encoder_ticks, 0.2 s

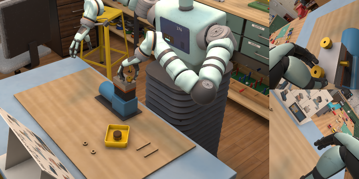R joints 107 85 -88 128 94 -72 85, 473 -209 1048, 0 0 -100, 99 16 0, 81, tips 12 -10 103, 18 89 104, 3 89 105. L joints 71 46 -47 132 93 -106 84, 400 38 1004, 0 1 -100, -76 65 1, 34, tips 13 -16 104, 18 -62 105, 4 -62 105. Torso joints 229. Base. Camera 1161 1010 1767, -53 -65 -55, -78 63 1
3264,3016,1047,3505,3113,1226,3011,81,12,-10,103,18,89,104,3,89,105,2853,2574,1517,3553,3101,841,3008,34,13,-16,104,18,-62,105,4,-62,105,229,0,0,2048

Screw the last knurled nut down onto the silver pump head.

3265,3018,1048,3506,3114,1226,3011,81,12,-11,104,18,89,104,3,90,105,3025,2560,1344,3566,3154,666,3534,25,13,-21,104,18,-57,105,4,-57,105,229,0,0,2048
